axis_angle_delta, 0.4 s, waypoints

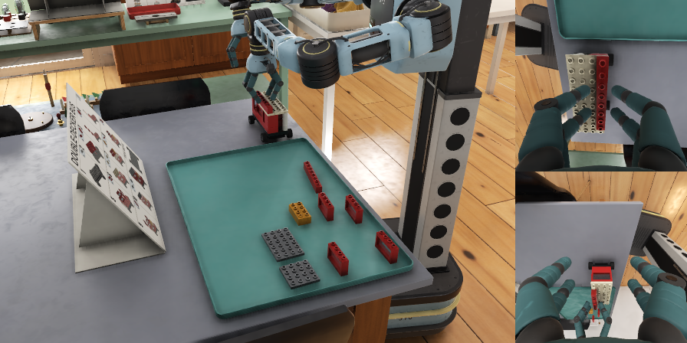R 471 -241 918, -8 34 -94, -97 -22 1, 80, tips 19 -48 131, 19 48 131, -19 48 131, -19 -48 131. L 445 -20 889, -4 -2 -100, 97 23 -4, 27, tips 19 21 131, 19 -22 131, -19 -22 131, -19 22 131. Base. Camera 574 1417 1510, -6 -85 -52, -100 9 -3

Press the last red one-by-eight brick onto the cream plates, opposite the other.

right position: 0.0 0.0 0.0; rotation: -0.99 -0.11 -0.02 0.1; gripper: 8.0; thumb: 0.0 0.0 0.0; index: 0.0 0.0 0.0; middle: 0.0 0.0 0.0; ring: 0.0 0.0 0.0
left position: -2.8 8.4 1.6; rotation: 0.62 0.30 0.72 0.5; gripper: 2.8; thumb: 0.0 0.0 0.0; index: 0.0 0.0 0.0; middle: 0.0 0.0 0.0; ring: 0.0 0.0 0.0
base: 0.0 0.0 0.0
